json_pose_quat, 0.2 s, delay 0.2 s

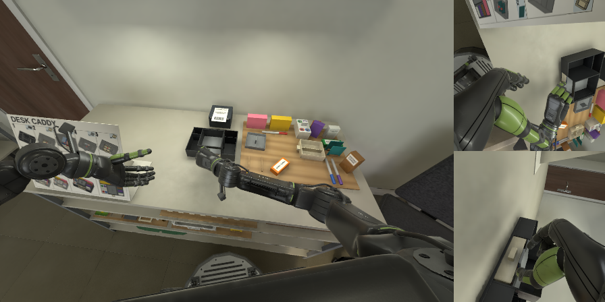R 547 7 57, 82 -21 -53, 27 96 4, 24, tips 15 19 124, 15 73 126, 6 43 73, -10 41 62, -22 40 57. L 428 192 206, 28 -93 -24, -11 -28 95, 96, tips 15 12 123, 21 -106 124, 4 -106 125, -13 -107 122, -28 -104 102. Base. Head -8 50. Camera 99 -9 617, 63 -9 -77, -14 -99 0
{"right": {"position": [0.547, 0.007, 0.057], "rotation": [0.480, 0.128, 0.866, -0.049], "gripper": 0.024, "thumb": [0.015, 0.019, 0.124], "index": [0.015, 0.073, 0.126], "middle": [0.006, 0.043, 0.073], "ring": [-0.010, 0.041, 0.062], "little": [-0.022, 0.040, 0.057]}, "left": {"position": [0.428, 0.192, 0.206], "rotation": [0.599, 0.786, 0.042, 0.146], "gripper": 0.096, "thumb": [0.015, 0.012, 0.123], "index": [0.021, -0.106, 0.124], "middle": [0.004, -0.106, 0.125], "ring": [-0.013, -0.107, 0.122], "little": [-0.028, -0.104, 0.102]}, "base": [0.000, 0.000, 0.000], "head": [-0.139, 0.874]}

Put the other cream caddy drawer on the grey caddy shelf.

{"right": {"position": [0.526, 0.013, 0.077], "gripper": 0.022, "thumb": [0.015, 0.021, 0.124], "index": [0.015, 0.073, 0.125], "middle": [0.006, 0.044, 0.074], "ring": [-0.010, 0.041, 0.066], "little": [-0.021, 0.039, 0.059]}, "left": {"position": [0.427, 0.192, 0.206], "rotation": [0.599, 0.786, 0.042, 0.147]}, "head": [-0.138, 0.872]}
